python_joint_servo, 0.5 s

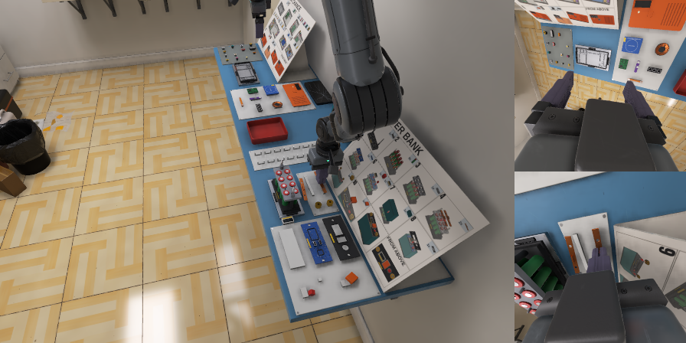R joints -7 39 -53 84 -24 -45 9, 185 -248 853, 0 0 -100, 94 -35 0, 2. L joints -24 29 -12 125 5 -90 -7, 325 329 1114, 20 30 -93, -41 -84 -35, 94. Torso joints 757. Base. Camera -364 -709 1622, 37 57 -73, 83 -55 0
right.servo_j([-0.116, 0.679, -0.922, 1.472, -0.413, -0.792, 0.149])
right.gripper.move(0.002)
left.servo_j([-0.415, 0.505, -0.203, 2.181, 0.093, -1.571, -0.131])
left.gripper.move(0.094)
torso.move(0.757)
base.move(0.000, 0.000, 0.000)

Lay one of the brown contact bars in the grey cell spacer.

right.servo_j([-0.232, 0.826, -0.823, 1.823, -0.566, -0.940, 0.327])
right.gripper.move(0.000)
